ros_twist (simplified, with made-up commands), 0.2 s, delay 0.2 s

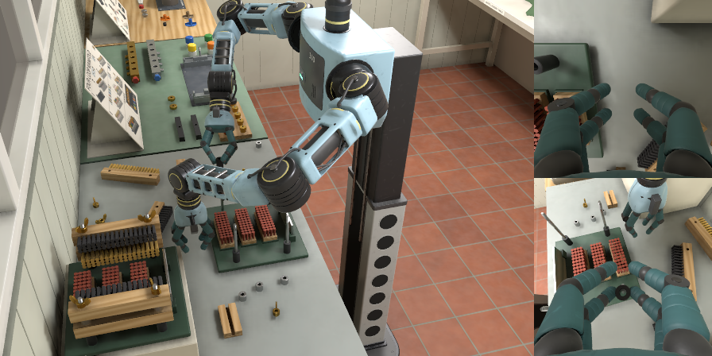R 367 -38 201, 19 68 -71, 96 -28 0, 13, tips 19 -14 131, 19 14 131, -19 15 131, -19 -15 131. L 477 141 67, 0 0 -100, 100 -3 0, 29, tips 19 23 131, 19 -23 131, -19 -23 131, -19 22 131. Base. Camera 564 1303 1115, -20 -78 -59, -97 25 -1

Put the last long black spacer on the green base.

right_twist: {linear: {x: -0.005, y: 0.003, z: -0.041}, angular: {x: -0.02, y: 0.01, z: 0.00}}
right_gripper: {position: 0.013}
right_thumb: {thumb_x: 0.000, thumb_y: 0.000, thumb_z: 0.000}
right_index: {index_x: 0.000, index_y: 0.000, index_z: 0.000}
right_middle: {middle_x: 0.000, middle_y: 0.000, middle_z: 0.000}
right_ring: {ring_x: 0.000, ring_y: 0.000, ring_z: 0.000}
left_twist: {linear: {x: 0.002, y: 0.002, z: -0.001}, angular: {x: 0.00, y: 0.00, z: 0.00}}
left_gripper: {position: 0.029}
left_thumb: {thumb_x: 0.000, thumb_y: 0.000, thumb_z: 0.000}
left_index: {index_x: 0.000, index_y: 0.000, index_z: 0.000}
left_middle: {middle_x: 0.000, middle_y: 0.000, middle_z: 0.000}
left_ring: {ring_x: 0.000, ring_y: 0.000, ring_z: 0.000}
cmd_vel: {linear: {x: 0.000, y: 0.000}, angular: {z: 0.00}}
